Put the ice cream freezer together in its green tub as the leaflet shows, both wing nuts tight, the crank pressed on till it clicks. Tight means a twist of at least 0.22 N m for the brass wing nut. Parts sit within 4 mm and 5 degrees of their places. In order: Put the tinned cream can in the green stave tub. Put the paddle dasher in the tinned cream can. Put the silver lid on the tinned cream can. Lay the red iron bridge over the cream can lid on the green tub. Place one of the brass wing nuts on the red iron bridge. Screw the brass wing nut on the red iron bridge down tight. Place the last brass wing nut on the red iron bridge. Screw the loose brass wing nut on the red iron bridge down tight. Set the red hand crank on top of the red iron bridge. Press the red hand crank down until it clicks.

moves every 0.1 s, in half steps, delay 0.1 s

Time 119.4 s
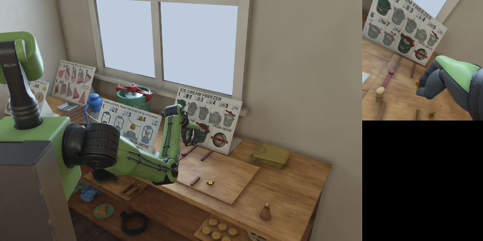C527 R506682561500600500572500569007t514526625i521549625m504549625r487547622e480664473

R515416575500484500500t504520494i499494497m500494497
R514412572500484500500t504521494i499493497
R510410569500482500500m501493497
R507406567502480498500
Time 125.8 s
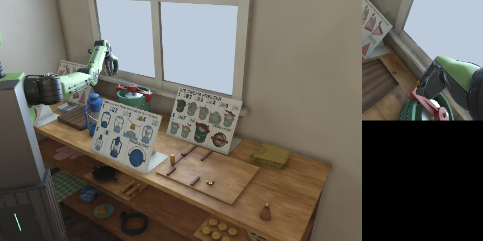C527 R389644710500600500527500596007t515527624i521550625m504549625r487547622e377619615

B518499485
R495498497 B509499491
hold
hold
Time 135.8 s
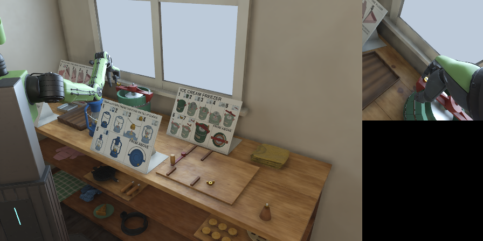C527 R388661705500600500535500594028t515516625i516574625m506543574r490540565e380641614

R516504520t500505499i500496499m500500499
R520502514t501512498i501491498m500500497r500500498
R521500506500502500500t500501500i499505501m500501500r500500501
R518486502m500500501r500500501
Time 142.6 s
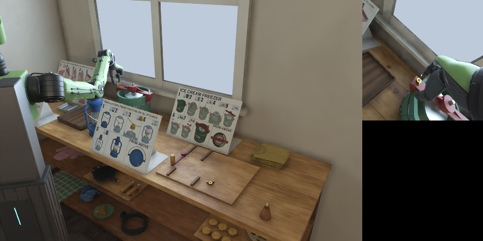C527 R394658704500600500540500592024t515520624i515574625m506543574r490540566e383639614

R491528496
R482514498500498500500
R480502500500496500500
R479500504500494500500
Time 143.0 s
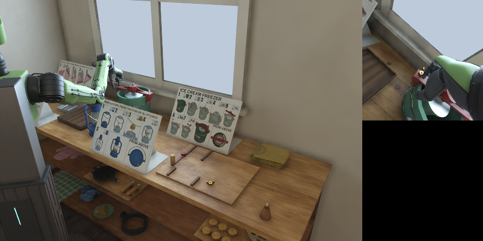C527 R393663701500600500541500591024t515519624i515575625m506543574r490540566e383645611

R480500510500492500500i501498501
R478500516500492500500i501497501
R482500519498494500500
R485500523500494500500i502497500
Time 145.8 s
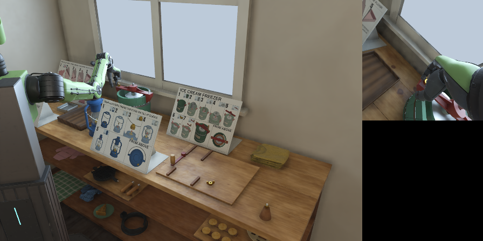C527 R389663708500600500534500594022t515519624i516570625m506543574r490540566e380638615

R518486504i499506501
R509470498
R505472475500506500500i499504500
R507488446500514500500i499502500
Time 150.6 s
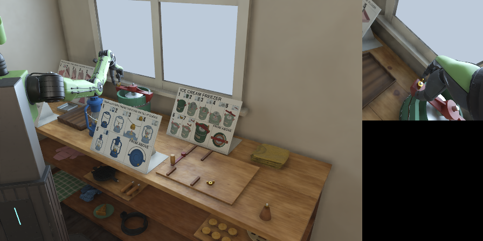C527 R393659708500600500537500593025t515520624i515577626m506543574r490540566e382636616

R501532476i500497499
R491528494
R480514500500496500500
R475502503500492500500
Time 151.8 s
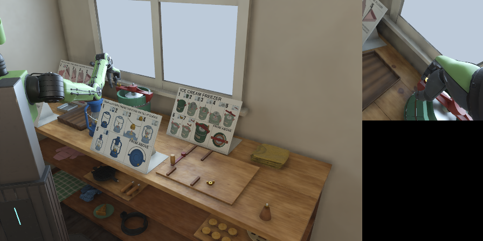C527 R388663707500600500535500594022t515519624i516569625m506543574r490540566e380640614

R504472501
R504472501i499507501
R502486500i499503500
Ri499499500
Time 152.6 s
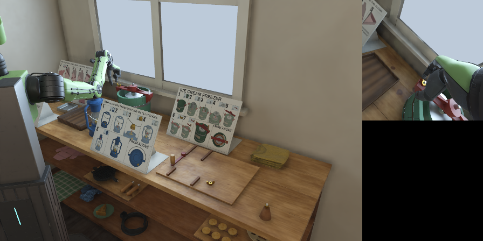C527 R389658707500600500534500594024t515520624i515575625m506543574r490540566e380638615

R561434474495518503500
R581452463493524503500
R592468458493530503500
R595476454493532503500
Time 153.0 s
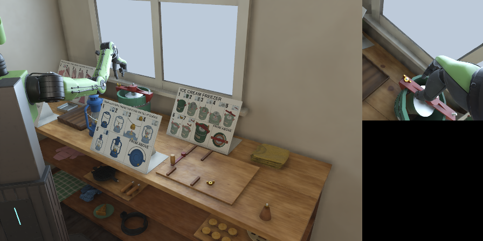C527 R403647701498600496547504588024t515520624i515574625m506543574r490540566e386632616

R592484449493534505500
R591490445493536505500
R587494442493536503500
R583498441493536503500
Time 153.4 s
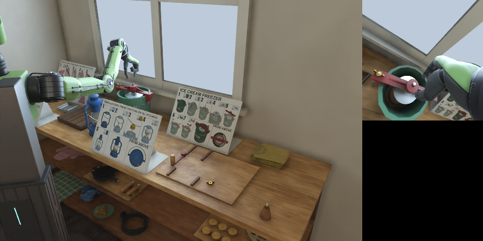C527 R422643691494600493568510573024t515520624i515574625m506543574r490540566e397629613

R581498441493536503500
R580498439493536503500
R576500436493536503500
R574500436493536503500
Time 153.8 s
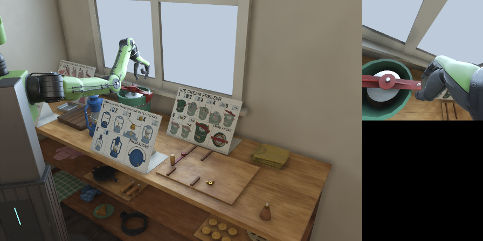C527 R439643679489599491584514552024t515520624i515574625m506543574r490540566e407628609

R572500435494536501500
R568500436494536499500
R544500456496526499500
R518500481
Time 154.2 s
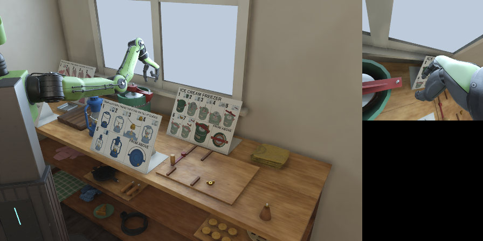C527 R454643666486598490595516528024t515520624i515574625m506543574r490540566e415626603

hold
hold
R498500500
hold
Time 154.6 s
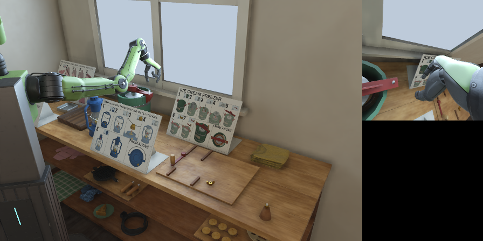C527 R455643665486598490595517526024t515520624i515574625m506543574r490540566e417626602

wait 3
Ri500501500
Rt500494501i501506501m500501507r500499503
Rt500484502i501515502m499508528r500498519
Rt500476500i501525499m497534546r498520547
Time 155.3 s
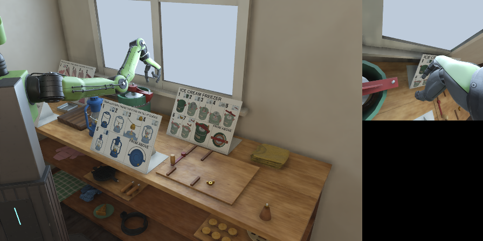C527 R455643665486598490595516526026t515519625i515576626m506543576r490540566e417626602

Rt500476498i504522498m498557542r497555552
Rt500482497i504513498m499555523r498562536
Ri504506499m500534505r500547511
Ri502504499m500513500r500520499
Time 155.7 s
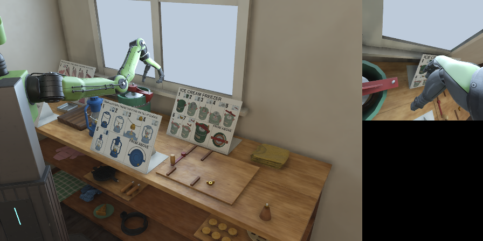C527 R455643665486598490595517526091t515492624i519602625m504593626r487584623e417626602

Rr500510498
B501500503
B505500514
B510500532
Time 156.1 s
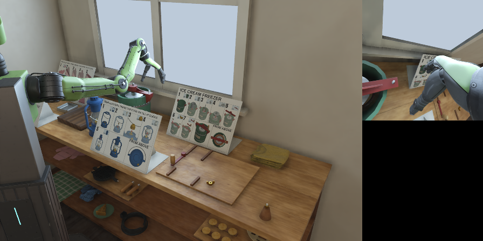C527 R455643665486598490595517526096t515488623i521606624m504606626r487606622e417626602

R497500505500500500500 B515501552
R492502509 B520501567
B523502574
B523502578
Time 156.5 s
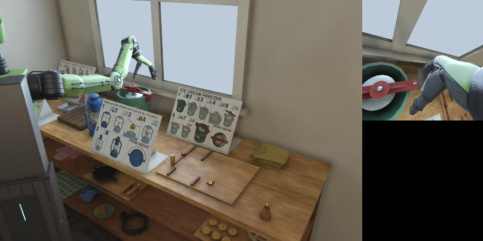C527 R437643684486598489592517536096t515488623i521606624m504606626r487607621e405626617

B521502574
B517502561
B512501544
B507501523
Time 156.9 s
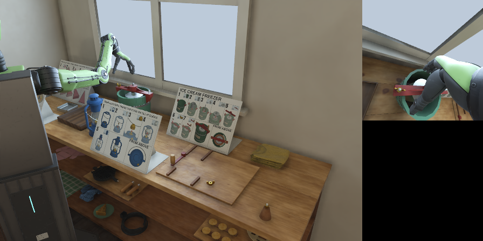C527 R401643710489598486583517553096t515488623i521606624m504606626r487607621e383626638

R507496495
hold
R504498499
hold
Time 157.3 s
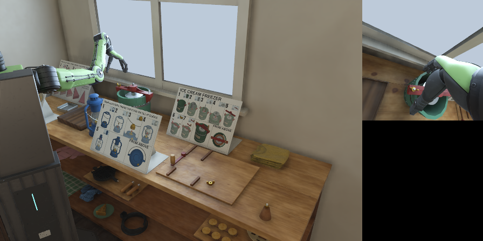C527 R393643714490598486581517556096t515488623i521606624m504606626r487607621e377626642

hold
hold
hold
B500500500
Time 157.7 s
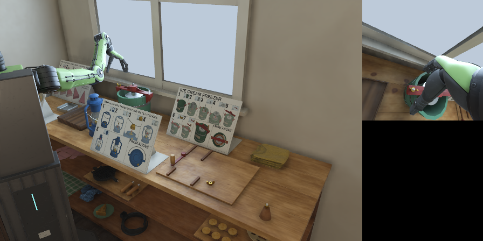C527 R393643714490598486581517556096t515488623i521606624m504606626r487607621e378626642

hold
hold
hold
hold
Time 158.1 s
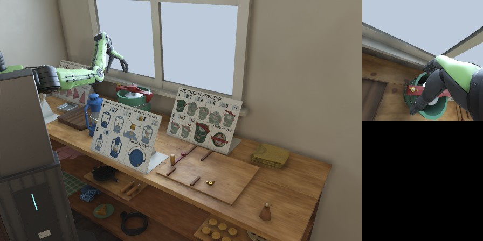C527 R393643714490598486581517556096t515488623i521606624m504606626r487607621e378626642

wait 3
R502518498500506500500t500513501i500488501m500492499r500491500
R502536498500512498500t500517501i500484501m500488499r500488500
R502546498498512498500t500515501i500486501m500488500r500488500
R502544498498510498500t500513500i500489500m500487500r500488500
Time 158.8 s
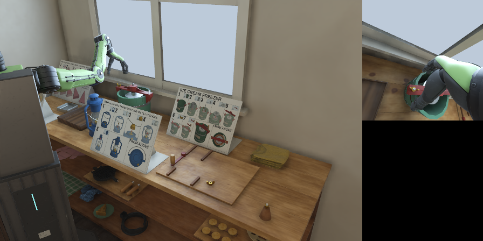C527 R394646714490599486584516552084t515498624i521595626m504599625r488599622e378628642

R500544498498508498500t500514500i500488500m500487500r500488500
R498544498498504498500t500513500i500489500m500488500r500488500
R498544500499500496500t500512500i500489500m500488500r500488500
R500542500499500496500t500508500m500488500r500488500
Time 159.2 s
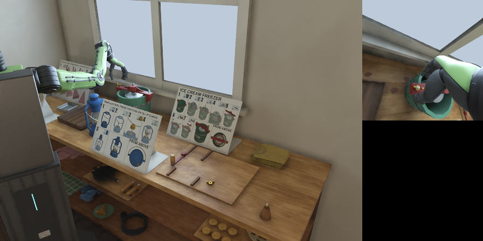C527 R394656714491598486587515547053t515514624i521581625m504584625r488585622e378632640

R500536500498500498500t500502500i500495500m500494500r500490500
R500528500t500502500i500496500m500495500r500495500
Rt500499500i500498500m500501500r500497500
R500504500t500506499i500495499m500498500r500499500
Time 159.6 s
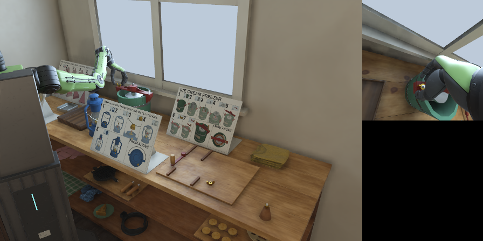C527 R394664714493598484587514547038t515520624i521573626m504574625r488572622e377636639

R500500500500500500500t500501500i500498500m500499500
Rt500507499i500495499m500497500
Rt500499500i500501500
Rm500499500
Rt500502500i500497500m500496500r500495500
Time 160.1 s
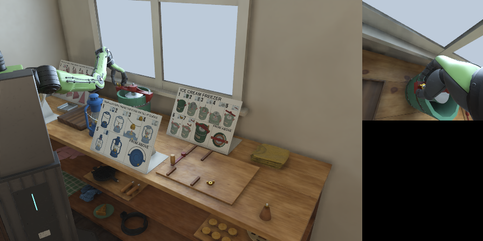C527 R394664714493598484587514547030t515525624i521569625m504571625r488572622e377636639

Ri500497500m500496500
Ri500496500m500496500r500495500
Rt500503500i500497500m500495500r500495500
Ri500497500r500495500
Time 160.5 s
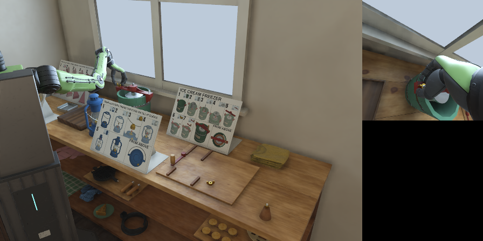C527 R394664714493598484587514547024t515527624i521566625m504567625r488566622e377636639

Rt500502500i500496500m500495500r500495500
Rt500503500i500496500m500495500r500495500
Rm500495500r500495500
Rt500503500i500496500m500500501r500495500
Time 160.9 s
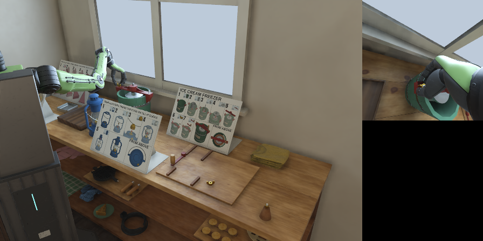C527 R394664714493598484587514547017t515530624i521561625m504561625r488561622e377636639

Rt500503501i501496501m500501500r500500499
Rt500503500r500501499
Rt500499500i500495500
Ri500493500
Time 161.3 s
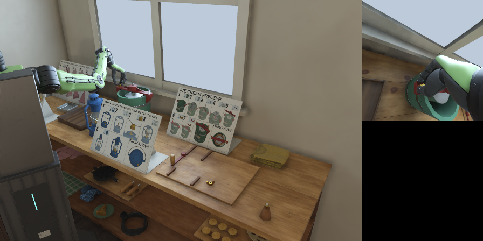C527 R394664714493598484587514548012t515532624i521558626m504562626r487561621e377636639

Rt500502500i500497500m500499500
Rt501516496i499492496m500495498r500498500
Rt503530488i498485491m500490496r500497499
Rt504532486i499484491m501489496r501496499
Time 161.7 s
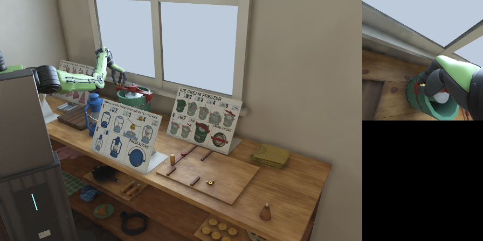C527 R394664714493598484587514547005t515535624i520550625m504561625r487560621e377636639

R500498498502506502500t503526489i500487493m501489496
R502496498503518505500t503521491i502487494m501491496
R505496497505528507500t503525489i501484492m500490495r500498500
R504496499506530509500t502523489i498485493
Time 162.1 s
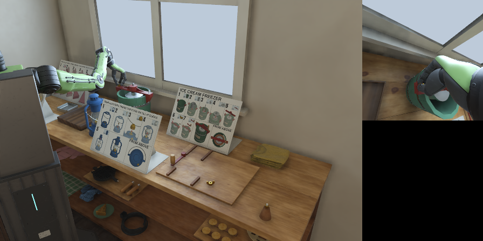C527 R394664714489598486590515540002t516538623i522551624m504560625r488557621e377635639

R504496499504530509500t502525489
R502496498504530509500t503529486i495486493m501489496r500498499
R505496497504530509500t504532484i493487493m501488495r500496499
R507496495505530507500m501486494
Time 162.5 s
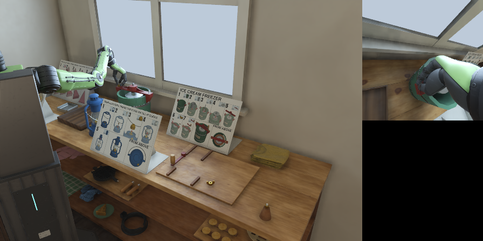C527 R394664715481598493596520521000t514540623i523547623m504561625r488556621e376633640

R508496491503532507500t507530485i497486493m501483493r500496499
R506496491502532509500t508530484r500496498
R506496491502532509500
R506496491503532507500
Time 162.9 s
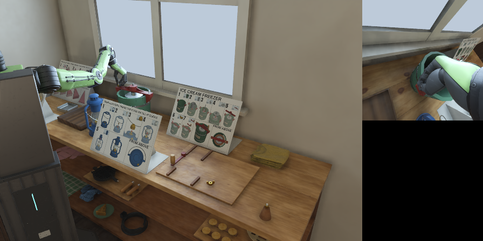C527 R395664715475597500597525500000t512540623i521545623m503561626r487555621e376630642

R506496491503532507500t509532483i498490495
R508496491503532507500
R507496493503532507500
R507498493503534507500
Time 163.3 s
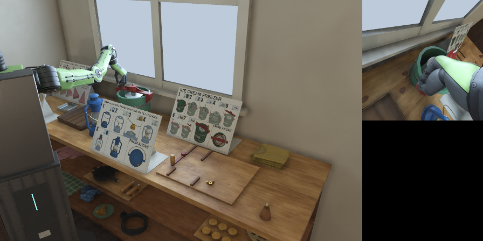C527 R396664714472596508594529480000t512539623i522543622m504561625r487556620e375627643

R506498493503534507500t510534482i498493496m501483492
R506498493501534506500
R506498493501534506500t511535481i499495497r501495498
R506496493503534507500t516537480i501497498m500487494
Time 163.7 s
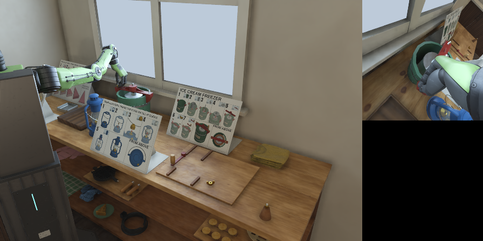C527 R396664714471595516586533460000t508537624i518542621m506557624r487558621e375624644

R506496493503534507500t511535482i500491494m499490496r501496499
R506496493501534506500
R506498493501534506500
R506498493501534506500i500498499r501495499
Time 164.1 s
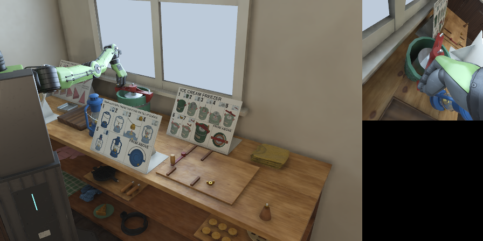C527 R397664714473593523574536442000t508537623i519535617m506559625r487560621e374620645

R504498493501528504500
hold
hold
hold
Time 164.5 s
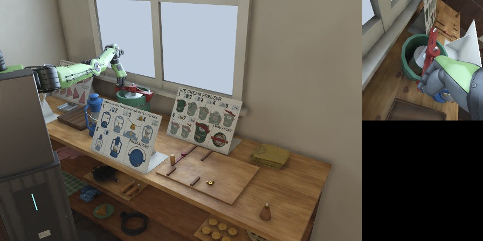C527 R398664713476593527564537433000t506537623i520535617m506559625r488561622e374617645

Rt512532485i500501501m499491496r500496498
Rt510514495i501515506m499500499r500503499
Rt509491500i501533508m499509500r500511500
Rt508483501i501535506m499511500r500510500
Rt509481501m499514501r500511501
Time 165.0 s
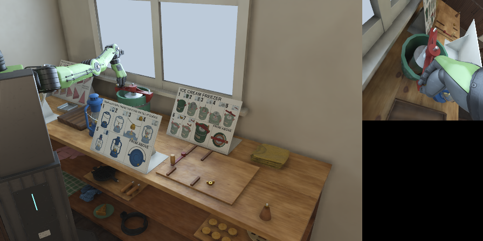C527 R398664713475593527564537433011t510533623i520556624m506561624r488567621e374617645

Ri500514501m498515502r500506500
Rt501496500i501510501m498512501
Rt499501500i501509501m498510501
Ri501508501
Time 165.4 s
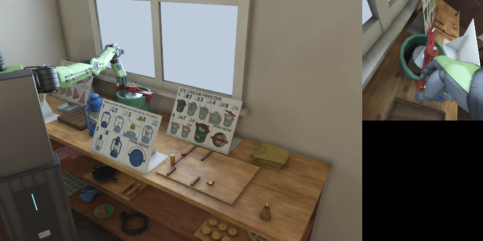C527 R398663713475593528563538432039t516518624i521571625m504574624r488575621e374616645

Ri501508501
Ri500508501m499506502
hold
Ri500508501m500505502
hold
Ri500508501m500504502
R500506500498498500500t500505500i500498501m501494501r500495500
R495504497496492499500i500497500m501496500
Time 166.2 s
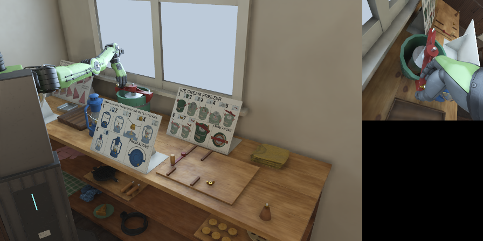C527 R397663713475593528563538432040t515519624i521574625m503576625r488575621e374616646

R493502496496484499500i500496500m500495500r500495500
R494500501496476499500t500504500i500495500m500494500r500496500
R495498503498472498500t500502500i500499500m500499500
R497498504500472498500t501514497i500492499m500496499
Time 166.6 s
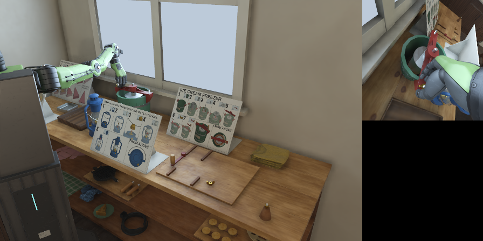C527 R397663712473594523570535438030t515525624i521570625m504570625r488569621e374619645

R499500504498470498500t500501500i500498500m500498500
R499500504498470498500t500508498i500494499m500496499
R497500504498472498500t499494502i500502501m500499501
R495500503499472496500
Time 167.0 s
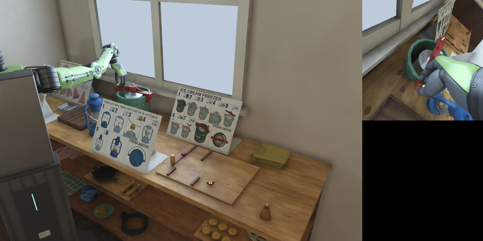C527 R396663712471594516582534454020t516531623i521565625m504567625r488567621e374622644

R498502502499478496500
Rt500498500i500501500
hold
hold
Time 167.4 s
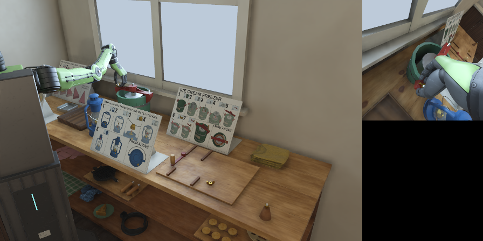C527 R396663712471595511589531467024t515527625i521567626m504567626r488567621e375625644

hold
Rt500505500i500494500m500494499r500495500
R498502500500500502500
Ri500494500m500494500r500495500
R498504500500500500500t500504500i500494500m500498500r500495500
